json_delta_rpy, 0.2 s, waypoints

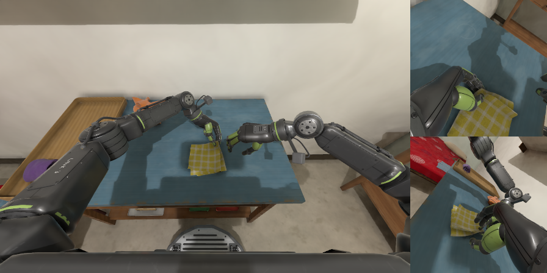R 396 -118 877, 6 28 -96, 22 93 28, 36, tips 15 22 124, 24 73 126, 6 72 125, -10 40 66, -22 39 60. L 484 -45 796, -72 -25 -65, -63 64 45, 1, tips 15 -42 122, 23 -57 125, 7 -58 125, -10 -43 56, -22 -42 51. Base. Head 0 51. Camera 99 -1 1331, 62 0 -78, 0 -100 0

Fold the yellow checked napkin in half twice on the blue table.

{"right": {"position": {"x": -6.4, "y": 14.6, "z": -10.6}, "rotation": {"roll": -2.5, "pitch": 0.5, "yaw": 2.2}, "grip": 0.37, "thumb": {"thumb_x": 0.2, "thumb_y": 0.3, "thumb_z": 0.0}, "index": {"index_x": 0.0, "index_y": -0.7, "index_z": 0.4}, "middle": {"middle_x": 0.0, "middle_y": -0.6, "middle_z": 0.0}, "ring": {"ring_x": 0.1, "ring_y": 0.1, "ring_z": -0.7}, "little": {"little_x": 0.3, "little_y": 0.8, "little_z": -0.5}}, "left": {"position": {"x": 0.0, "y": -0.3, "z": 0.0}, "grip": 0.00, "thumb": {"thumb_x": 2.1, "thumb_y": -14.0, "thumb_z": -6.0}, "index": {"index_x": -1.6, "index_y": 7.5, "index_z": -2.9}, "middle": {"middle_x": -1.3, "middle_y": 7.8, "middle_z": -4.0}, "ring": {"ring_x": -0.1, "ring_y": -0.2, "ring_z": -0.2}, "little": {"little_x": 0.4, "little_y": 0.0, "little_z": 0.1}}, "base": {"forward": 0.1, "left": 0.0, "turn_left": 0.0}, "head": {"pan": 0.0, "tilt": -0.1}}
